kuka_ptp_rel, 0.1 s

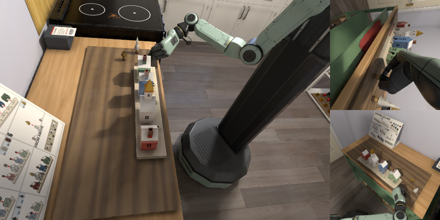R joints 67 9 86 58 -78 -142, 460 -418 57, 62 -49 -62, 62 79 0, 11, tips 20 34 148, 21 76 150, 8 53 79, -13 50 70. Torso joints 755. Base. Camera 915 322 695, -41 -47 -78, -86 49 15

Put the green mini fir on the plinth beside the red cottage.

PTP_REL {A1 -0.04, A2 -0.08, A3 0.38, A4 -0.06, A5 -0.12, A6 0.28}
GRIP(0.0)
SET_middle({middle_x 0.0, middle_y 1.0, middle_z -0.9})
SET_ring({ring_x 0.0, ring_y 0.8, ring_z -1.5})
